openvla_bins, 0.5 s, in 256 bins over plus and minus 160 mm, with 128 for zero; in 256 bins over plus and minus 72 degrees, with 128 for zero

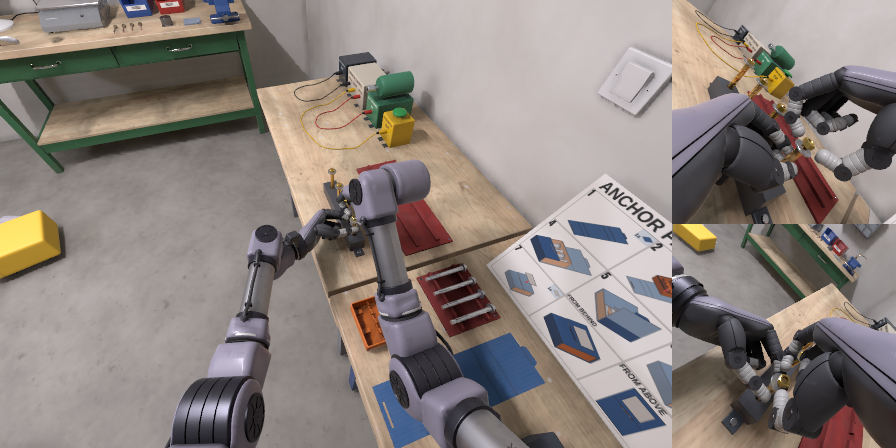R 47 -12 721, 1 61 79, -58 -64 51, 11, tips 15 28 109, 23 65 110, 5 44 74, -11 40 66, -27 38 60. L 43 5 743, 99 8 14, 2 78 -62, 4, tips 15 -37 124, 21 -56 125, 5 -57 125, -12 -43 56, -28 -40 51. Base. Head -16 52. Camera 1457, 0 -62 -78

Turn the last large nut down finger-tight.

126 126 129 128 72 58 30 128 128 128 128 128 128 128 128 128 128 128 128 128 128 128 128 128 128 128 128 128 0 128 128 128 128 128 128 128 128 128 128 128 128 128 128 128 128 128 128 128 128
